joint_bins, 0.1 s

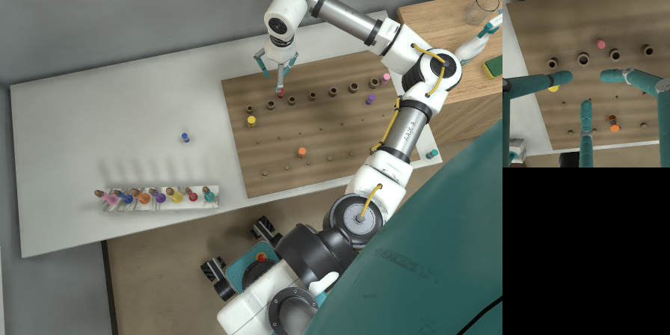R joints 88 74 -82 97 -90 94 -4, 477 -396 198, -1 1 -100, -89 -45 0, 40, tips 0 -26 200, 23 13 200, -23 13 200. Torso joints 380. Base. Camera 91 1 1212, 20 -16 -97, -62 -79 0

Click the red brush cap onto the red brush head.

121 129 126 125 126 119 123 58 128 128 128 128 128 128 128 128 128 128 128 128 128
